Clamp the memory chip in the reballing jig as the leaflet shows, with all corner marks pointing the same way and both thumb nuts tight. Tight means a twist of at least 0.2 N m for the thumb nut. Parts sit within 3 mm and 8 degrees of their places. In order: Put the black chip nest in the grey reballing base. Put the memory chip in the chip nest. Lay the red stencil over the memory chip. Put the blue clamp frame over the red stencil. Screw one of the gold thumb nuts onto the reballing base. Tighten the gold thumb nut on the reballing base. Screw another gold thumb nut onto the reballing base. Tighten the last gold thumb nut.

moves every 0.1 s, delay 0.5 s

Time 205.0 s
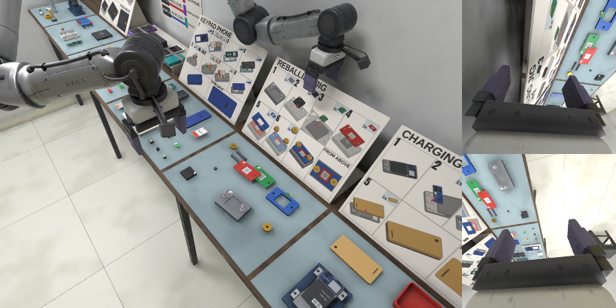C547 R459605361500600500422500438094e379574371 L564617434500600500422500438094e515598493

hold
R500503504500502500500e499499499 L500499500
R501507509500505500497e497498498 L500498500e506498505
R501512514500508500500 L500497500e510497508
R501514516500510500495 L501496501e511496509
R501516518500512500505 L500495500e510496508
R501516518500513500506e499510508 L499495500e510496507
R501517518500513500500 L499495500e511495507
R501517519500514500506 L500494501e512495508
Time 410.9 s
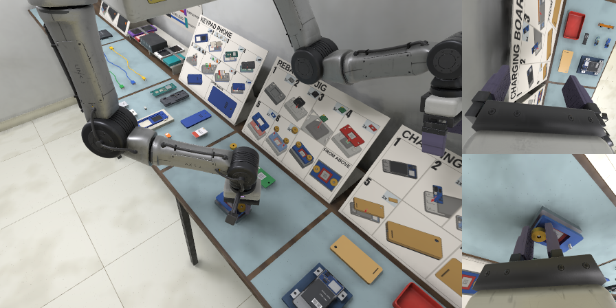C547 R505674361500600500401500511024e426611375 L611603357523593471421500438094e555596429

hold
hold
hold
hold
hold
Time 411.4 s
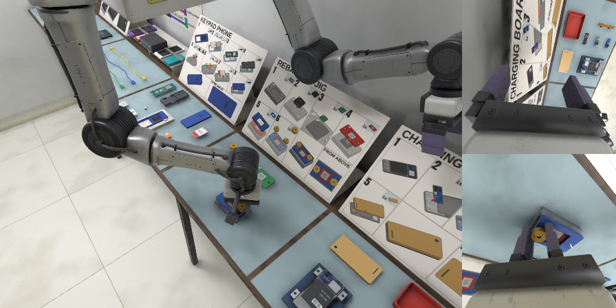C547 R505674361500600500401500513024e426611375 L611603357523593471421500438094e555596429

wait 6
R501504500500502500500
R501504500500503500500
R501504500500504500500
hold
R501504500500503500500
hold
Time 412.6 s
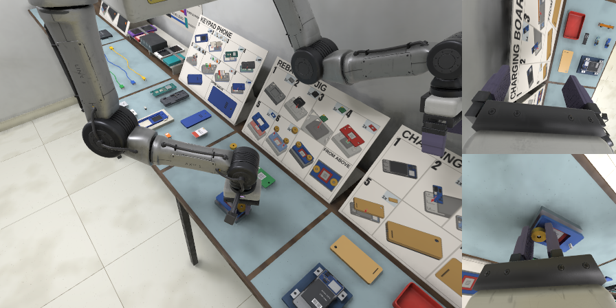C547 R505674361500600500401500514024e426611375 L611603357523593471421500438094e555596429

R501504500500503499500
hold
hold
R500504500500502500500
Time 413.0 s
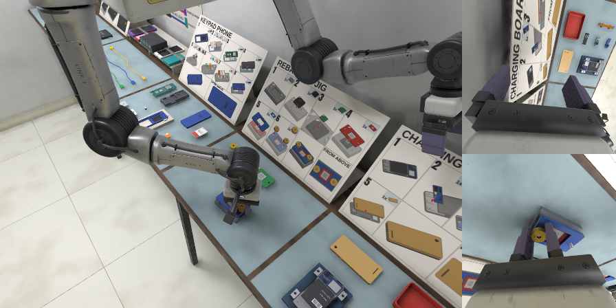C547 R505674361500600500401500516024e426612376 L611603357523593471421500438094e555596429

hold
R501504500500502500500
hold
R501504500500502500500
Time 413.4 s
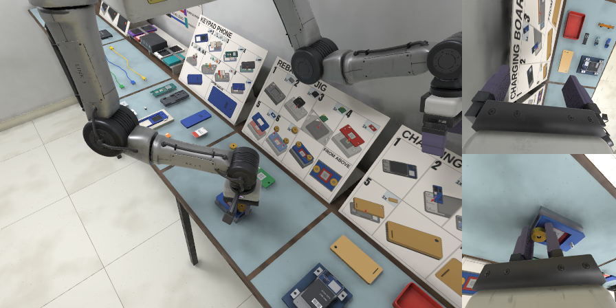C547 R505674361500600500402500519024e426612376 L612603357523593471421500438094e555596429

hold
R501504500500503500500
hold
hold
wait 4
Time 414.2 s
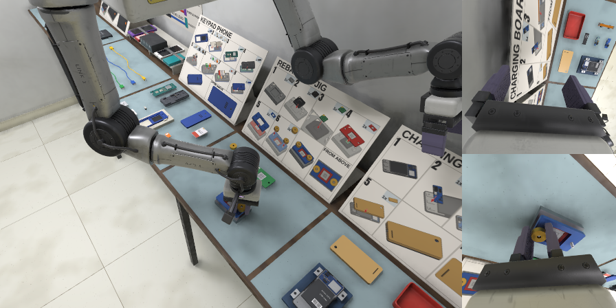C547 R505674361500600500402500520024e426612377 L611603357523593471421500438094e555596429

hold
R501504500500502500500
R501504500500503500500
R501504500500504500500
R501504500500504499500
R501504501500504499500
R500505501500505500500
R500505501500505500500
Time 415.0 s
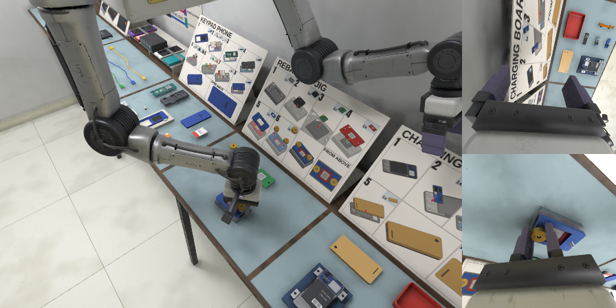C547 R505674361500600501402500521024e427612377 L611603357523593471421500438094e555596429

R501505501500505500500
R501504501500504500500
R501504501500504500500
R501504501500504500500
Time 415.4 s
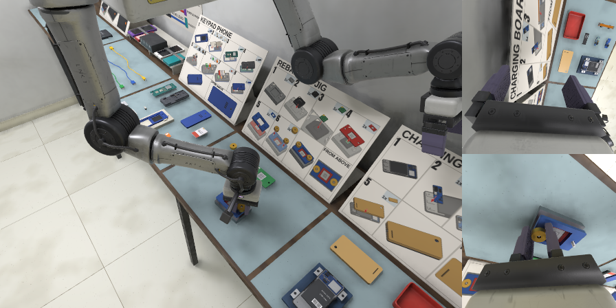C547 R505674361500600501403500525024e427612378 L611603357523593471421500438094e555596429

hold
R501504501500503500500
hold
hold
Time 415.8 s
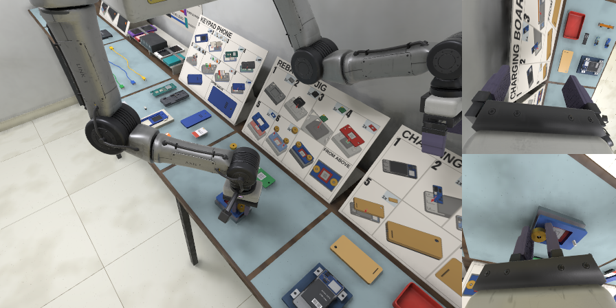C547 R505674361500600501404500529024e427612378 L611603357523593471421500438094e555596429

R500504501500503499500
hold
R500504501500503500500
hold
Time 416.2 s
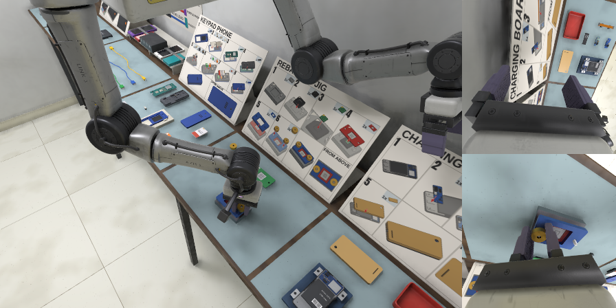C547 R505674361500600500405500531024e427612379 L611603357523593471421500438094e555596429

R500504500500503500500
hold
R500504500500503500500
R500504501500503500500
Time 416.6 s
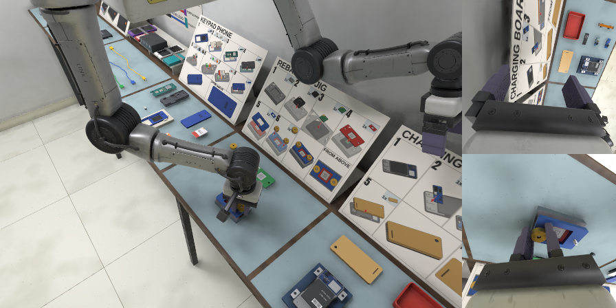C547 R505674361500600500405500532024e427612379 L612603357523593471421500438094e555596429

R500504501500504500500
hold
hold
hold
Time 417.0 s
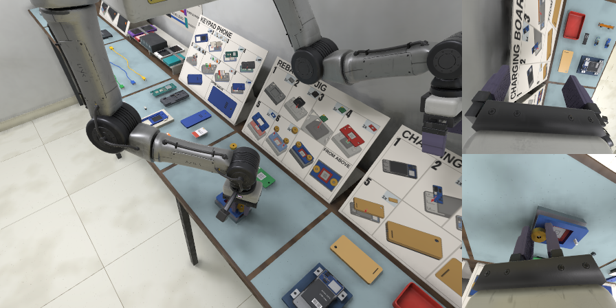C547 R505674361500600500406500534024e427612379 L612603357523593471421500438094e555596429

hold
hold
hold
hold
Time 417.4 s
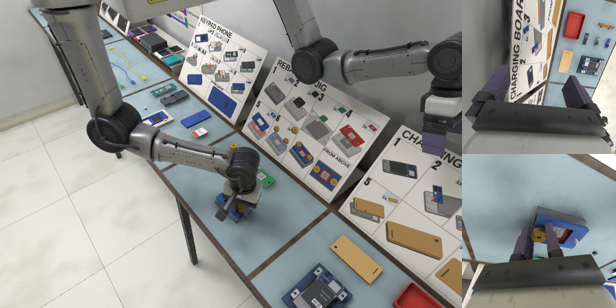C547 R505674361500600500407500536024e427612380 L612603357523593471421500438094e555596429

hold
hold
R500502501
R500501501500500500514
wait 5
R500499500
R500496500
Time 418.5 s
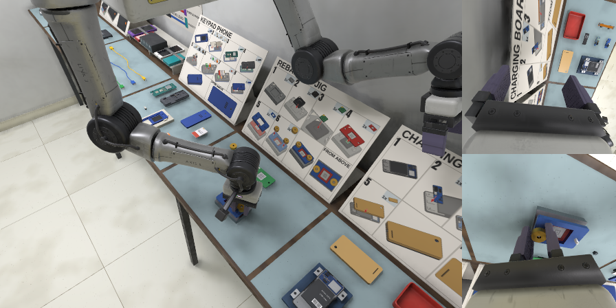C547 R505674361500600500407500536032e427612380 L612603357523593471421500438094e555596429

R500493500
R500491500
R500491500
R500494500
hold
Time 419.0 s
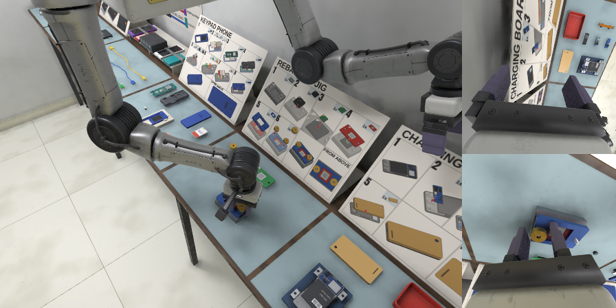C547 R505673361500600500407500536038e427612380 L612603357523593471421500438094e555596429

hold
R499497504500496500500
R500494508500492500500
R499493513500489500500
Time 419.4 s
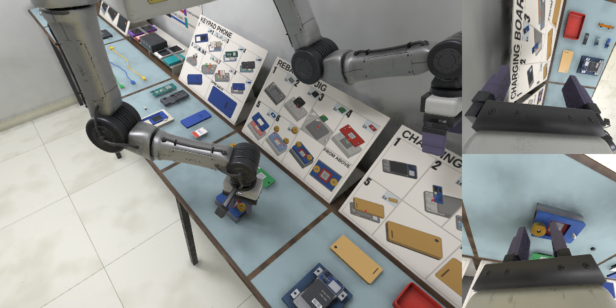C547 R505670361500600500407500536038e426612380 L612603357523593471421500438094e555596429

R499493517500487500500e495500497
R498493523500485500500
R497493527500485500500
R497494533500484500500
R497495538500482500500
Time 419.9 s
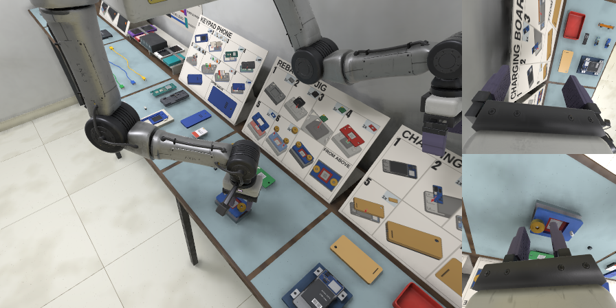C547 R505668364500600500404500527038e425612380 L612603357523593471421500438094e555596429

R497497543500481500500
R497498547500481500500
R497500549501481500500e500501510
R498502550501481500500
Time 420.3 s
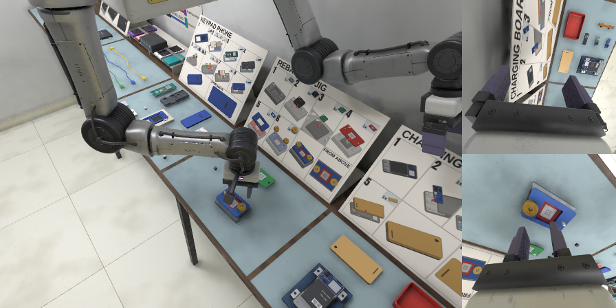C547 R504665373500600500400500509038e422613381 L612603357523593471421500438094e555596429

R498505548500481500500
R497507549500481500500
R496509545500481500500
R496511540500482500500
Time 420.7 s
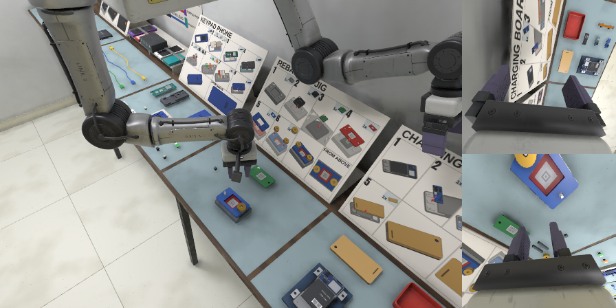C547 R503664392500600500402500482038e421613385 L612603357523593471421500438094e555596429

R497513534500484500500e508500507
R498513529501487500500
R499513524501492500500
R499513520
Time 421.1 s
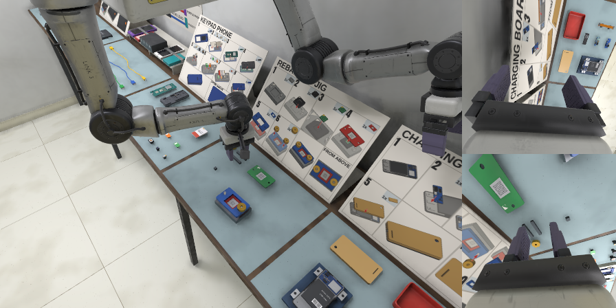C547 R501666412500600500410500456038e423613391 L612603357523593471421500438094e555596429

R499513515
R499511510
R499507504
hold
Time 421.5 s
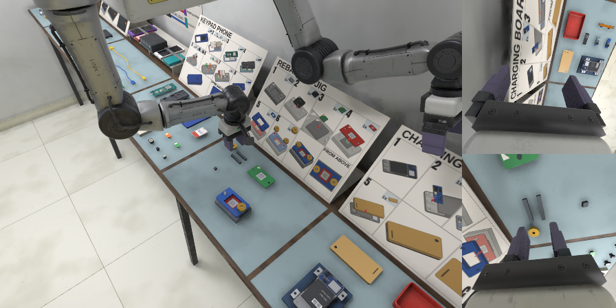C547 R500671425500600500421500438038e426613394 L612603357523593471421500438094e555596429

R500501500
hold
hold
hold
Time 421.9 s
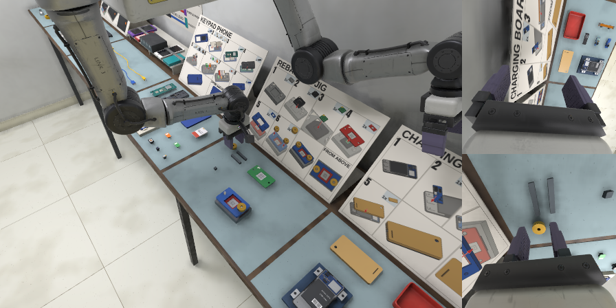C547 R500676431500600500422500437038e427613398 L612603357523593471421500438094e555596429

hold
R500502501
R500504501
R499506501
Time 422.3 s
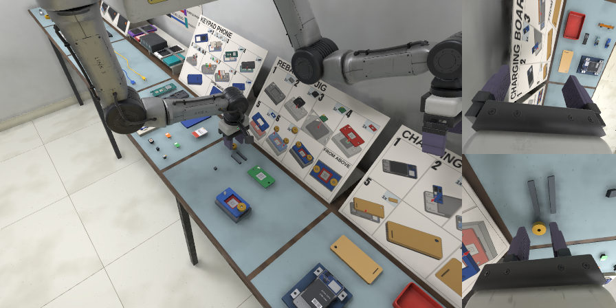C547 R500677431500600500422500438038e427613398 L612603357523593471421500438094e555596429

R499506500
R499507500
R500507501
R500507501
R500505501
R499503500
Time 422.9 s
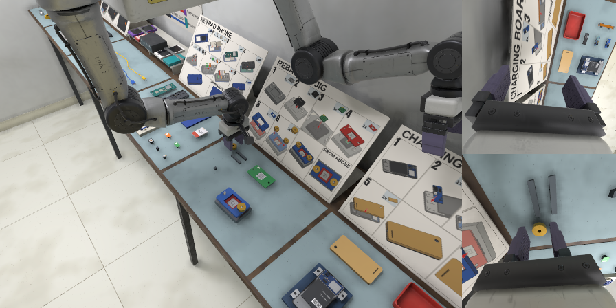C547 R500679431500600500422500438038e427613398 L612603357523593471421500438094e555596429

R500501500
hold
R500500500500500500496
hold
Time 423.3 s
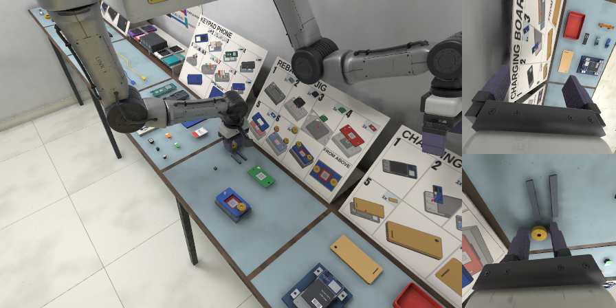C547 R499682431500600500422500438038e428613399 L612603357523593471421500438094e555596429

hold
R500500500
R500500500500500500496
hold
R500500500500500500496
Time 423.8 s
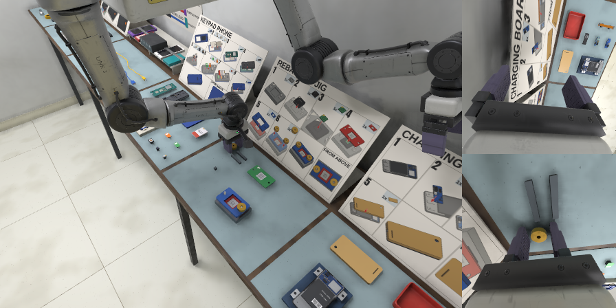C547 R499682431500600500422500438038e428613399 L612603357523593471421500438094e555596429

hold
R500500500500500500496
hold
R500500500500500500496
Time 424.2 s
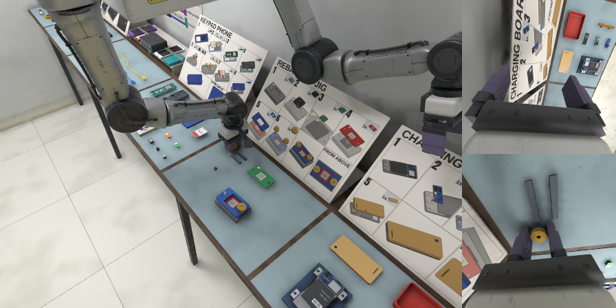C547 R499682431500600500422500438030e428613399 L612603357523593471421500438094e555596429

hold
R500500500500500500496
hold
hold
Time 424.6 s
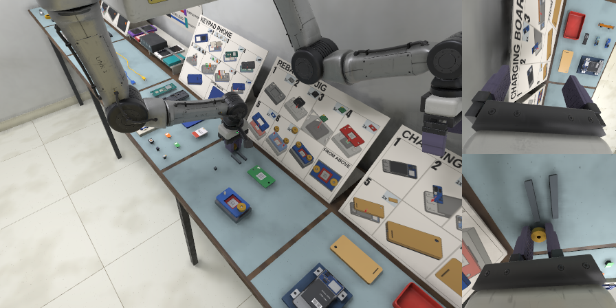C547 R499682431500600500422500438024e428613399 L612603357523593471421500438094e555596429

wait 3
R500497500
R500493499
R500490498
R499490496500498500500
R499490494500493500500
R499490492500488500500e501500484
R499490490499485500500
R500489488500484500500
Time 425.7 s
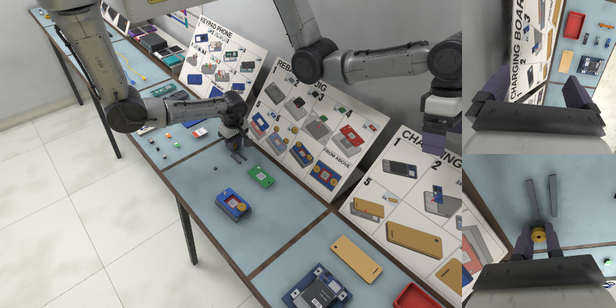C547 R499679431500600500422500437024e427613398 L612603357523593471421500438094e555596429

R499490485500483501500
R498490482500482500500
R498491480500481500500
R496492478500481500500
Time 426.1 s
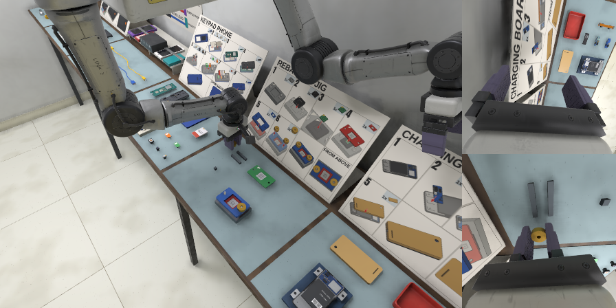C547 R499675428500600500432500427024e427613393 L612603357523593471421500438094e555595429

R497492476500481500500
R496492474500480500500e500494467
R496493473500480500500
R496495471500480500500
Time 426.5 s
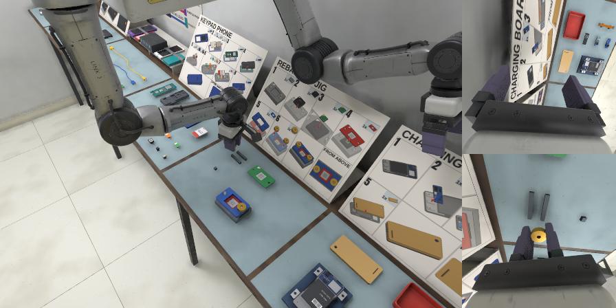C547 R498671421500600500453500412024e426613384 L612603357523593471421500438094e555596429

R496496471500480501500
R497497470500479501500
R498498470500480500500
R498499471500480500500
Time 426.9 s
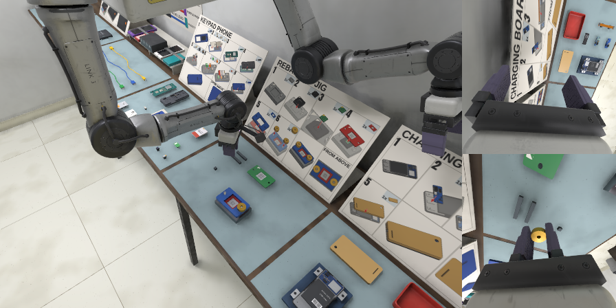C547 R497668409500600500482500402024e426610371 L612603357523593471421500438094e555595429

R497500472500480500500
R497500472500481500500
R496500474500482500500
R496501476500482500500e501487476
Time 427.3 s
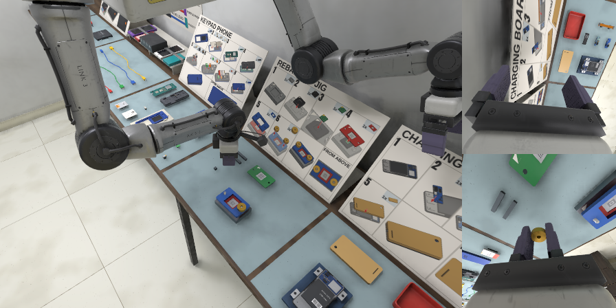C547 R496667399500600500508500400024e426606358 L612603357523593471421500438094e555596429

R497503480500482500500
R498504482500483500500
R499504485500484500500
R499504485500485500500
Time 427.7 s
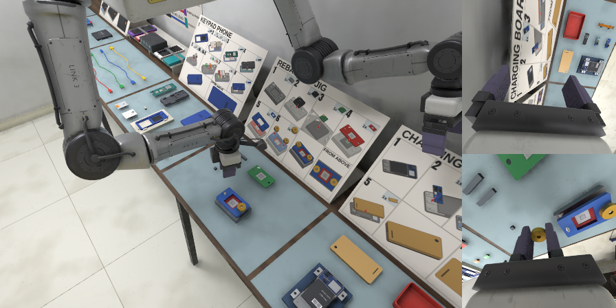C547 R494667386500600500538500407024e425601348 L612603357523593471421500438094e555595429

R499504487500488500500
R499504490500491500500
R499504493500495500500
R499503494500498500500
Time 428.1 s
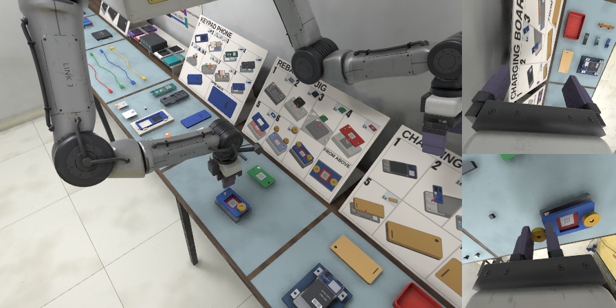C547 R493668379500600500559500419024e426597340 L612603357523593471421500438094e555596429

hold
R500501499
hold
R500500500
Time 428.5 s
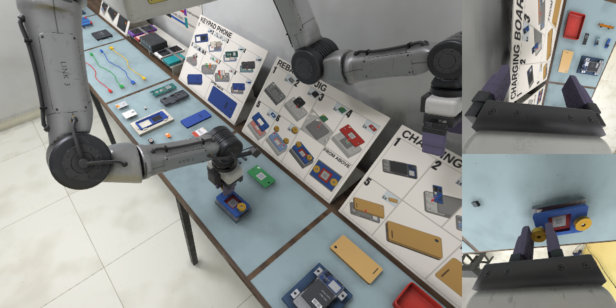C547 R493670375500600500568500426024e426595338 L612603357523593471421500438094e555596429

hold
hold
hold
hold
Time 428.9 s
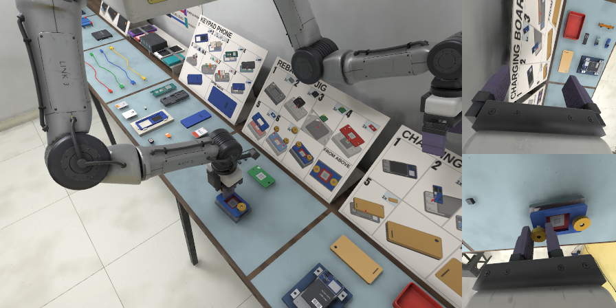C547 R493671375500600500568500426024e426595337 L612603357523593471421500438094e555596429

hold
R500501500
hold
R499501500
hold
R500501500
hold
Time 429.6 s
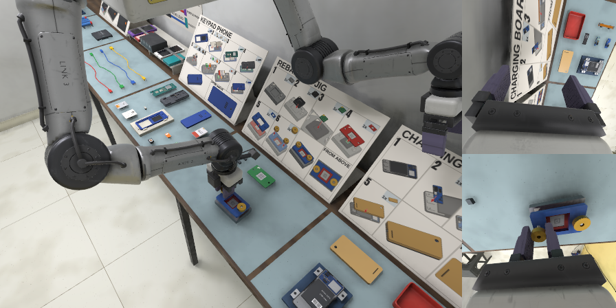C547 R493671374500600500568500426024e426595337 L612603357523593471421500438094e555596429

R501501500
R500501500
R500501500
R500501500
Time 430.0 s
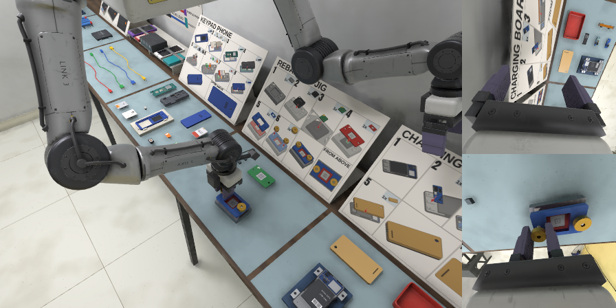C547 R492671374500600500568500426024e426595337 L612603357523593471421500438094e555596429

R500501500
R500502500
hold
hold
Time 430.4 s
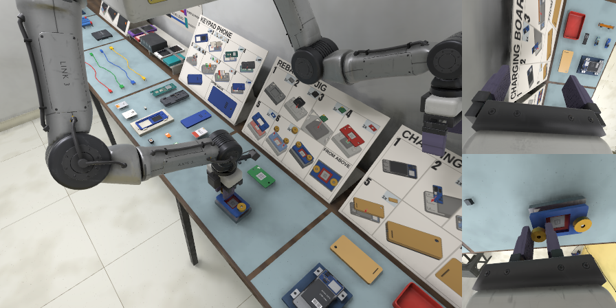C547 R493671374500600500568500426024e426595338 L612603357523593471421500438094e555596429

R500500500
R500501500
hold
hold
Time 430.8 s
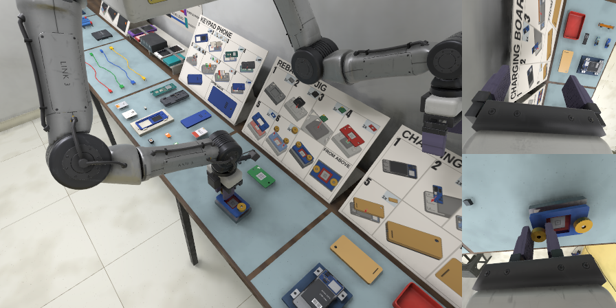C547 R493672374500600500568500426024e426595338 L612603357523593471421500438094e555596429

R500501500
hold
R500501500
R501501500
hold
R500500500
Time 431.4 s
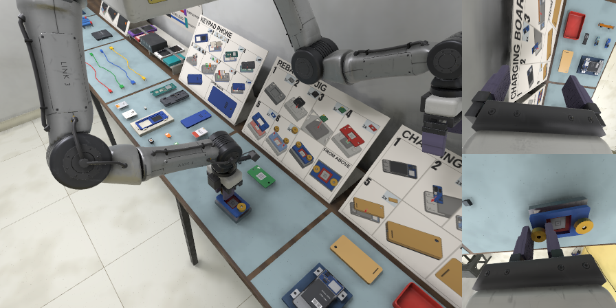C547 R493672374500600500568500426024e426595338 L612603357523593471421500438094e555596429

hold
hold
hold
hold
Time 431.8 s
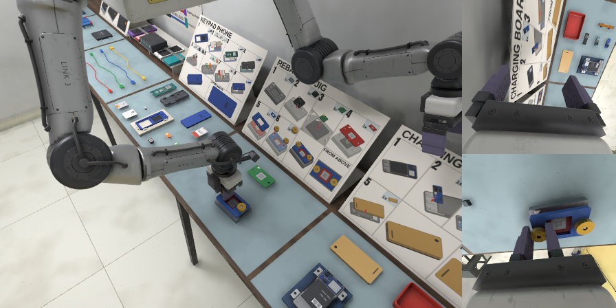C547 R492673375500600500568500426024e426595338 L612603357523593471421500438094e555596429

hold
R501500500500500500507
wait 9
R500500500
hold
hold
hold
hold
hold
hold
R500500500500503500500
R500500500500509500500
R500500500500514500500
R500500500500516500500
R500500500500516500500
R500500500500516500500
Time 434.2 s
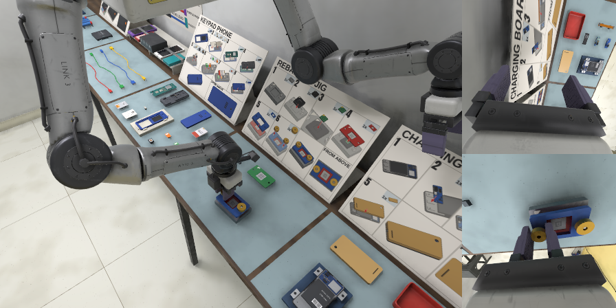C547 R492673375500600500567500426024e426596338 L612603357523593471421500438094e555596429

R500500500500516500500
R500500500500517500500
R500500500500517500500
R500500500500516500500
